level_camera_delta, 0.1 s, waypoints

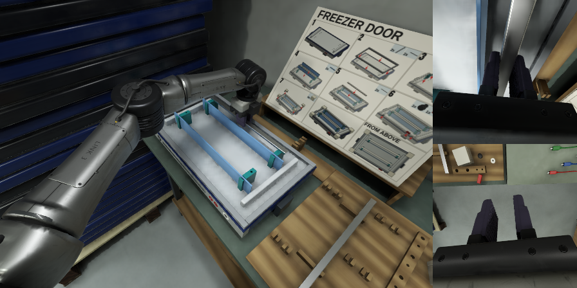R 331 237 -196, 27 92 28, 72 0 -69, 25. L 98 487 551, 0 100 0, 78 0 63, 17. Base. Head 44 48. Camera 621, 0 74 67, 100 0 0

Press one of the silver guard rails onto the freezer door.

R500500499499500500500 L500500499500502500510 B500500500 E500500
